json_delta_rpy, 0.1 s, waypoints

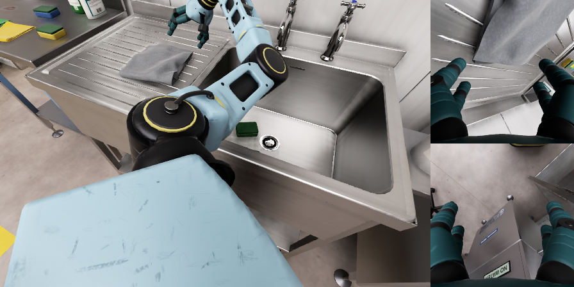R 418 -242 1033, 0 0 -100, 0 100 0, 112, tips 19 -66 131, 19 66 131, -19 66 131, -19 -66 131. L 223 767 991, -41 43 -80, -86 9 50, 95, tips 18 56 131, 19 -55 131, -19 -55 131, -19 55 132. Camera 78 70 1303, 20 56 -80, 94 -34 0

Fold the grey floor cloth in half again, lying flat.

{"right": {"position": {"x": 0.2, "y": -0.2, "z": 0.3}, "rotation": {"roll": 0.1, "pitch": 0.0, "yaw": 0.0}, "thumb": {"thumb_x": 0.0, "thumb_y": 0.1, "thumb_z": 0.0}, "index": {"index_x": 0.0, "index_y": -0.1, "index_z": 0.1}, "middle": {"middle_x": 0.0, "middle_y": -0.1, "middle_z": 0.0}, "ring": {"ring_x": 0.0, "ring_y": 0.1, "ring_z": 0.0}}, "left": {"position": {"x": 14.9, "y": -14.6, "z": -31.5}, "rotation": {"roll": 18.6, "pitch": -19.9, "yaw": 28.4}, "grip": 0.98, "thumb": {"thumb_x": 0.0, "thumb_y": 7.5, "thumb_z": 0.0}, "index": {"index_x": 0.0, "index_y": -8.1, "index_z": -0.1}, "middle": {"middle_x": 0.0, "middle_y": -7.9, "middle_z": 0.0}, "ring": {"ring_x": 0.0, "ring_y": 8.1, "ring_z": 0.0}}}
